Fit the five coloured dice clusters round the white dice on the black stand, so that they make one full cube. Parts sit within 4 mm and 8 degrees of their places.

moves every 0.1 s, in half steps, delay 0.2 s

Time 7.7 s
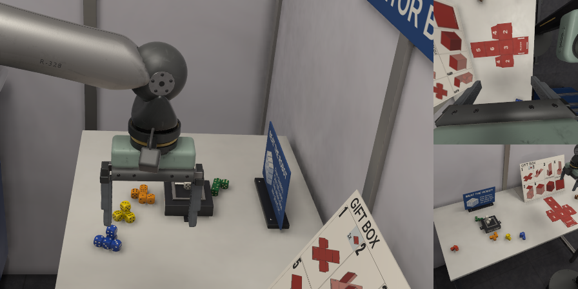C529 R492635438499600501401499488110e405563417

hold
B504500495
B515500482
B529500465
B542501450
B551503440
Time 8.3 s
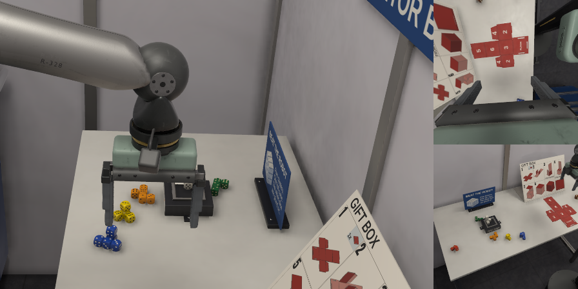C529 R492635438499600501400499492110e405563419

B555505436
B553508437
B547509442
B537509453
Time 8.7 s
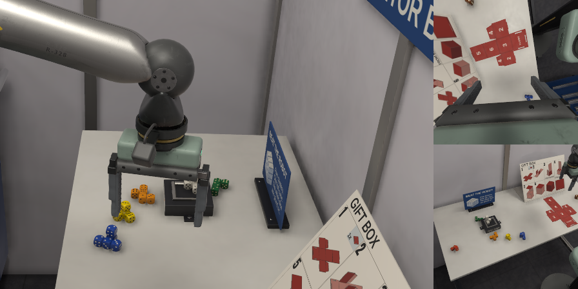C529 R494636442499600501401499513110e404563442

B525508468
B511503486
hold
hold
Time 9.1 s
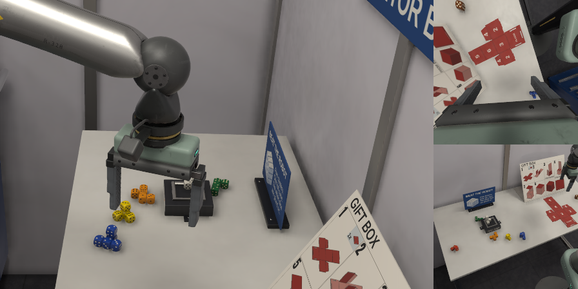C529 R492635443500600501403499523110e404563452

hold
hold
hold
hold
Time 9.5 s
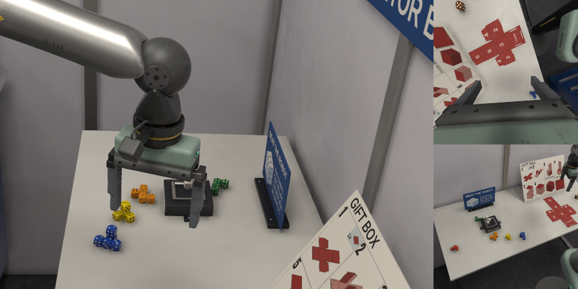C529 R493635443500600501403499523110e404563452

hold
R497508523500504500460
R494516549501506497460
R491524577501510497460
R486530594503514497462
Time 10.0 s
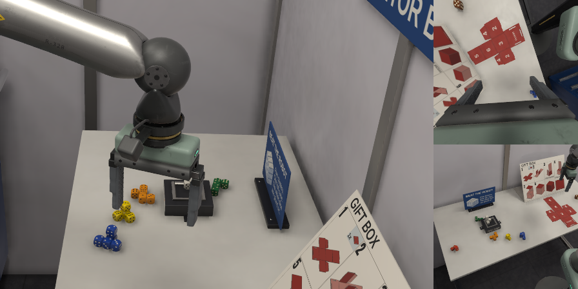C529 R492637446500600501403500525089e404563452

R487532601503514497500
R486532603503514497500
R488532603503514497500
R487532601503514497500
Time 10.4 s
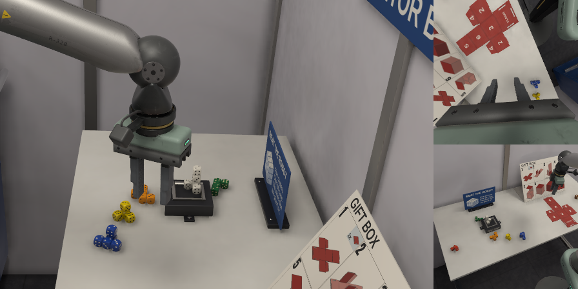C529 R490643467503600503406502534036e401563455

R487532601503514497500
R489532600503514497500
R488532603505514496500
R486534603505514496500
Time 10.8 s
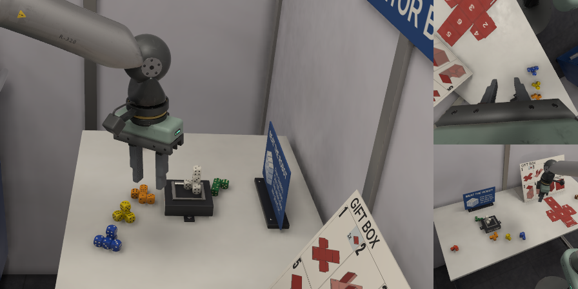C529 R487651490506600504411504545036e403563458

R485532602503514497500
R485530602504514498500e540512519
R486530603505514497500e543514522
R488532603505514496500e543516531
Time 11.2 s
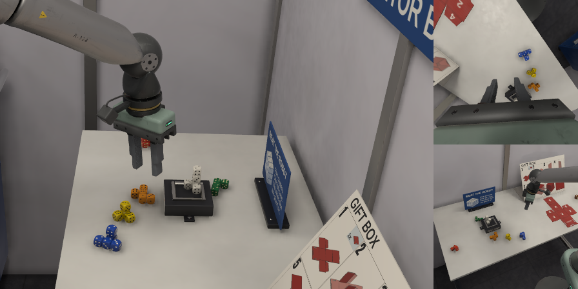C529 R484658512509599505416505554036e409565462

R488532603505514496500e543518540
R488532603505514496500e543522546
R487532601505514496500
R485532602505514497500
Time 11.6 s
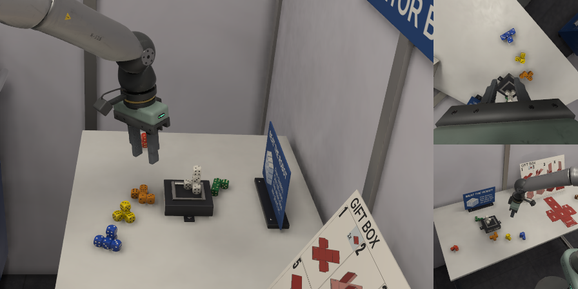C529 R481665535512599507423505563036e419568469

R485532602505514497500
R487534601504514498500
R489534600505514496500
R489532600505514496500
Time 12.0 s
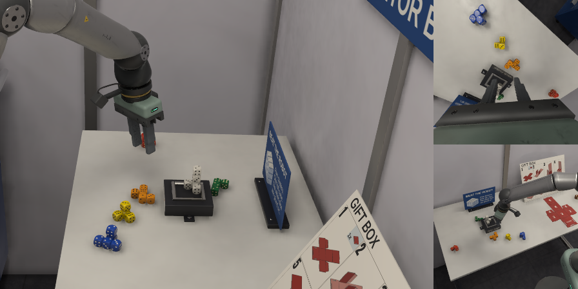C529 R478673561515599508431505573036e429577486

R487530601505514497500
R488532603505514497500
R486532603505514496500e507556574
R486532603505514496500
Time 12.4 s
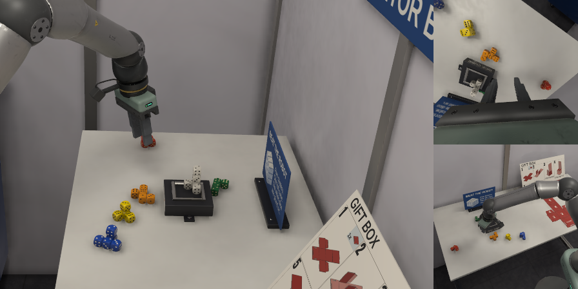C529 R475680583518598509440503580036e432587503

R488534603505514497500
R487534601507512497500
R489532600507512497500
R491532596505512497500
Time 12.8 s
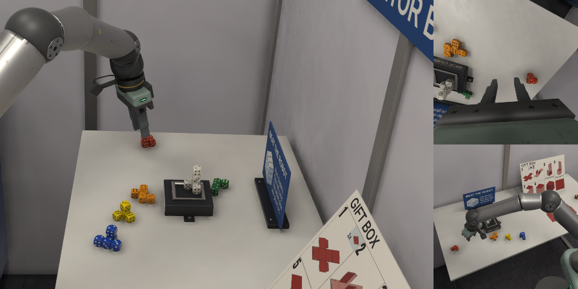C529 R472688606521597511449502586036e432602520

R494532578505510497500
R497528550504506498500
R500516524502504499500
R501510511
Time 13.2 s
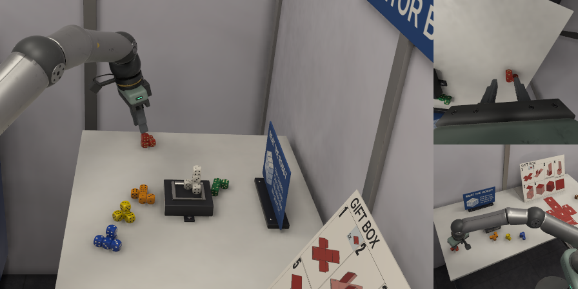C529 R470695623524596512456500590036e429620533

R501504502502500499500
R502500499
hold
hold
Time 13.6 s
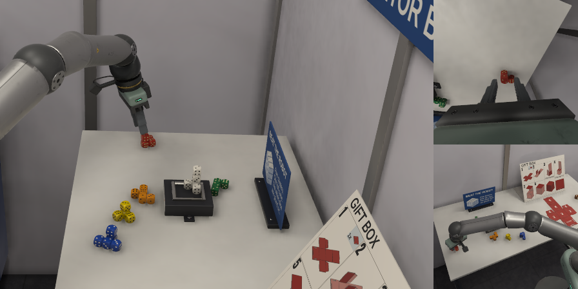C529 R470696624524596512456499590036e428622534

R506514499500502500500
R511528499
R512536501500502500500
R510532502
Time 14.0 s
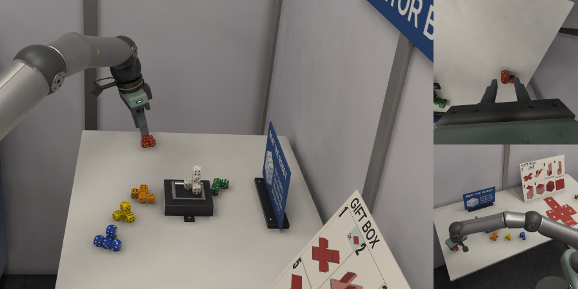C529 R471698624524596512457499590036e429622534

R505522502
R503510501
hold
R500502500
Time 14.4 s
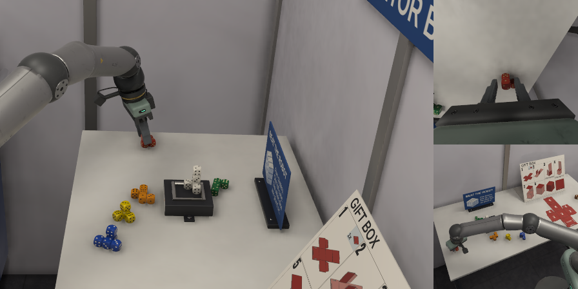C529 R473704625524596512458499591036e430627535

R500500500500500500474
hold
hold
hold
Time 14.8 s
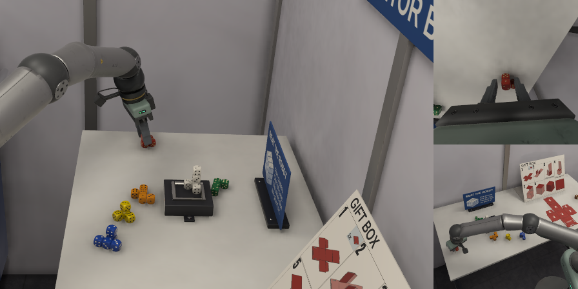C529 R473704625524596512458499591018e430627536

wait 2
R501492497
R503482492500496500500
R511472475498488501500
R518468459497478503500
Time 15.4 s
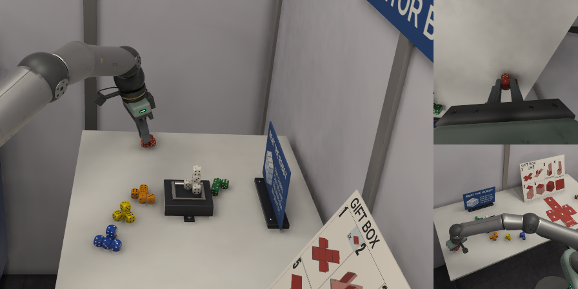C529 R473703624524596512457499590018e430626535

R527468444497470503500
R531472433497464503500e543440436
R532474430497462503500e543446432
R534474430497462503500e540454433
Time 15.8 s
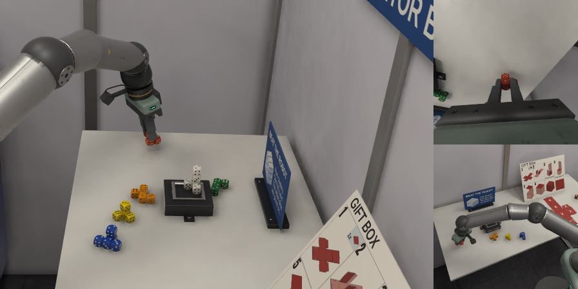C529 R479696612519597515438500578018e437612523

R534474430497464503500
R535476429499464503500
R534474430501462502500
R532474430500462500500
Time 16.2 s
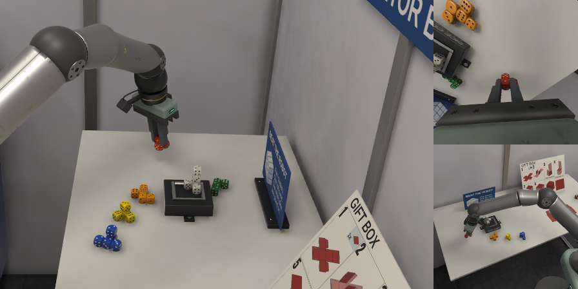C529 R485690598513597518420500561018e443605512

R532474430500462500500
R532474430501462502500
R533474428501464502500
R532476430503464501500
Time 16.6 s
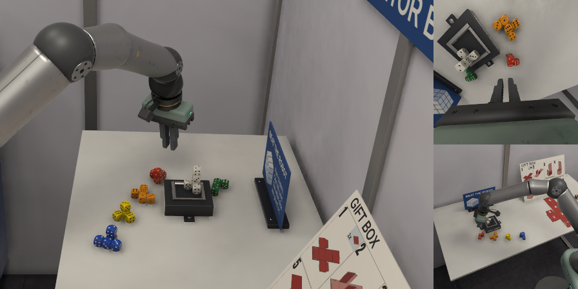C529 R494684580507597522405499531010e451596493

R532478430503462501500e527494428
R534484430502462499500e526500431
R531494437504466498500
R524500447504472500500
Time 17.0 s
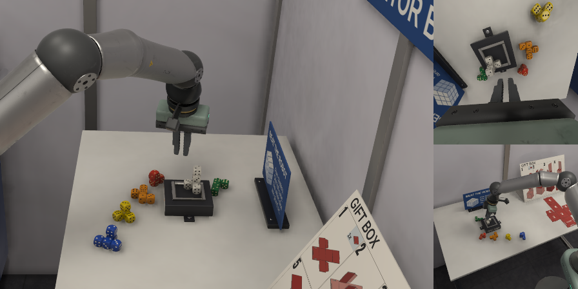C529 R501679564500597525400499503010e456594478

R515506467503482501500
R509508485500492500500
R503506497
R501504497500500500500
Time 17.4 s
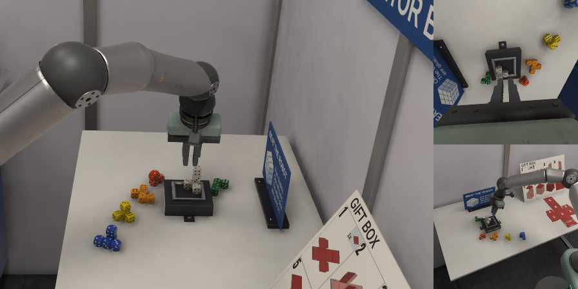C529 R504680557496596527401499488010e459596470

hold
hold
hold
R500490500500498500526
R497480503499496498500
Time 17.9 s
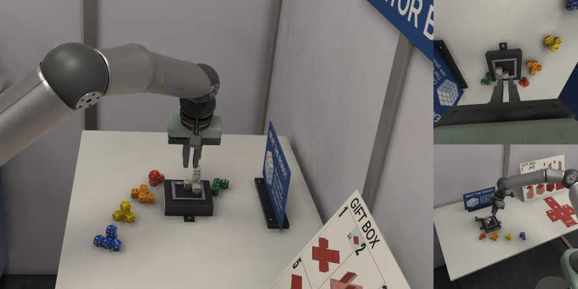C529 R504680556496596527401499488010e459596470

R489484509497490497500
R481496520493480494500
R475510527492472493500
R468520530490468492500
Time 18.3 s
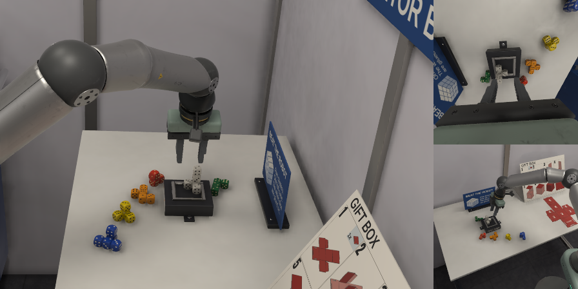C529 R503678558496597525402501482036e458595472

R468526530490466492500
R469526532490466493500
R469524532490466493500
R467524533490466493500
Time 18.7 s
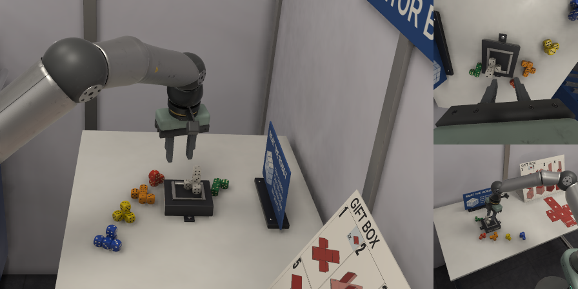C529 R496682565497599517410504458036e458598480

R466526531489464494500
R468526530489464496500
R469526532490466498500
R469524529490468498500e501528537
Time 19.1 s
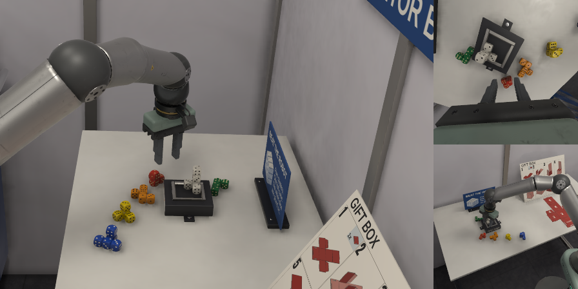C529 R490687571498600509422504437036e457601487

R476524524492476497500e503526530
R485524516495484498500e502518523
R493516508497492499500
R497508503
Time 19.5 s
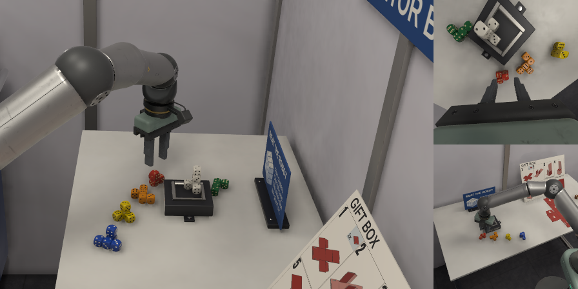C529 R483693578499600501440500420036e458607496

R500504500
hold
hold
hold
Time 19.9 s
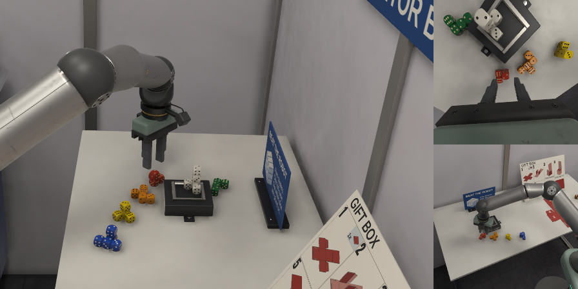C529 R482695578499600500442499419036e458608497

R500514500
R500528500500502500500
R500532500
R500528500
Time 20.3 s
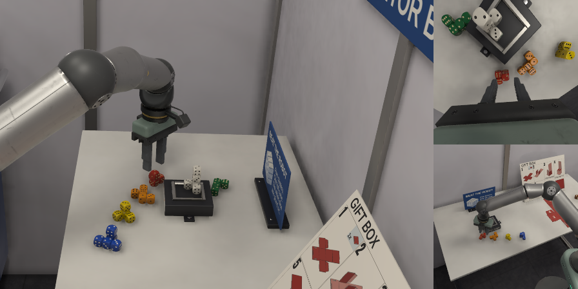C529 R483698578499600500441499419036e458609497

R500518500
R500510500
hold
hold
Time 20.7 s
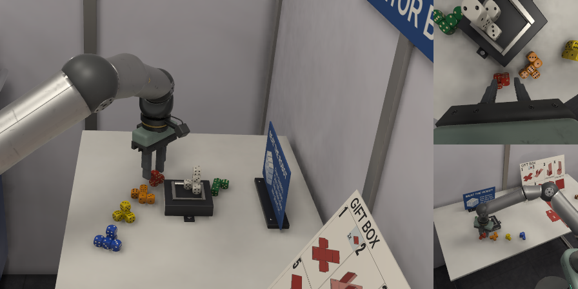C529 R483702578499600500441499419036e459611498

R500500500500500500474
hold
hold
hold
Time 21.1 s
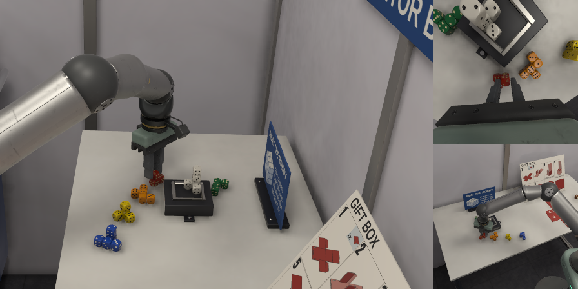C529 R483703578499600500441499419018e459611498

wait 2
R500490500
R502476499
R504456498
R506444495500496500500
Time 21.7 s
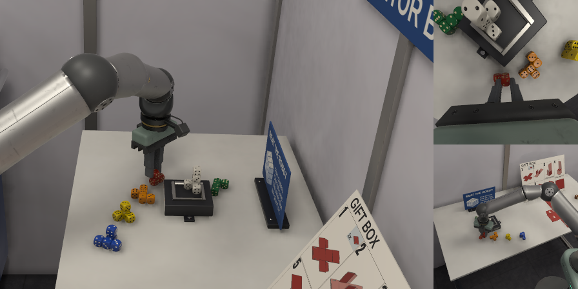C529 R483701578499600500441499419018e459610498

R515446484500484500500
R523458474500476500500
R531466471500470500500
R531472468500466500500e515500467
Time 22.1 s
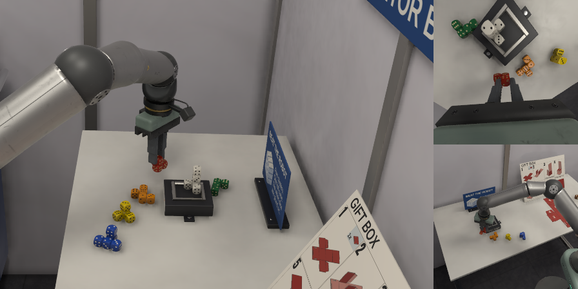C529 R485690576499600500448500415018e458606495

R533474467500466500500
R532474465498466501500
R532472465500466500500
R534476464500466500500
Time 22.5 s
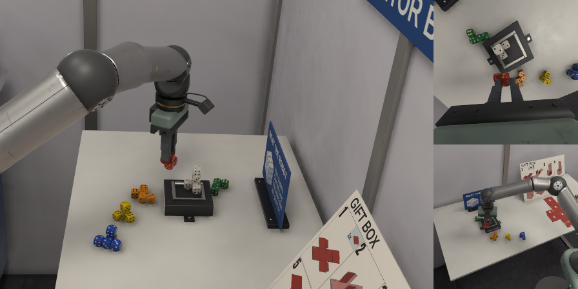C529 R493683568499600499475499403018e461604486

R532478465500466500500
R531482466500468500500
R528490470500472500500
R524500476500476500500
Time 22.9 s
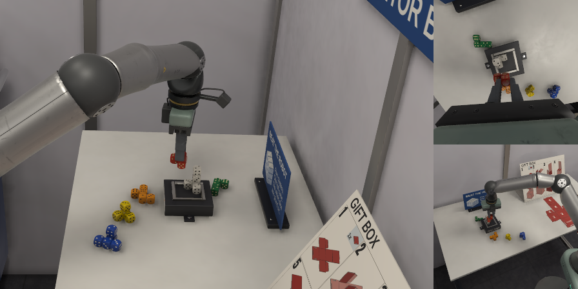C529 R499678561499600499497499400018e462604481

R514506487500486500500
R504506494500496500500
R500504500
R500502500
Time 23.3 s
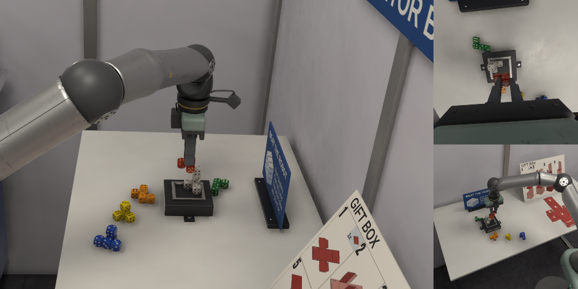C529 R504678556499600499512500401018e464604477

hold
hold
hold
R499506498
R501510497499500498500
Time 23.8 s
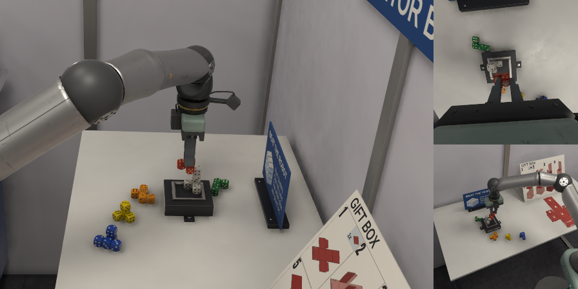C529 R504679556499600499512499401018e464604477

R501520497
R500528500
R500536500
R500540500e512516497
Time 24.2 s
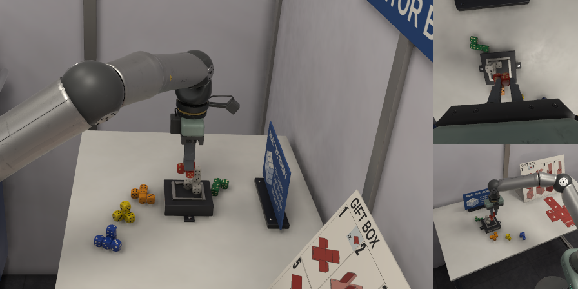C529 R504683556500600499512499401018e465605477

R499540498e512516497
R499536498502500499500e510514498
R501526502
R501518502
